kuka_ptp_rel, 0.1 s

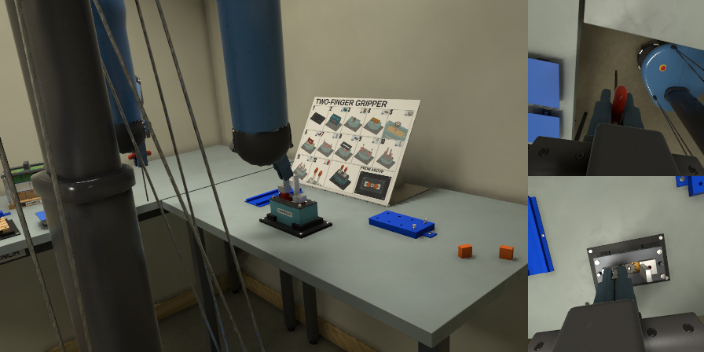R joints -47 2 102 -17 -93 56, 404 40 932, 34 -6 -94, -19 -98 -1, 6. L joints 56 -6 118 0 -112 -65, 253 469 959, 0 0 -100, -16 -99 0, 16. Torso joints 798. Base. Camera -410 -699 1238, 68 68 -27, 68 -72 -10

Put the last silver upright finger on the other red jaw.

R: PTP_REL {A1 0.00, A2 0.02, A3 -0.27, A4 0.00, A5 0.24, A6 0.07}
R: GRIP(0.0)
L: GRIP(8.7)
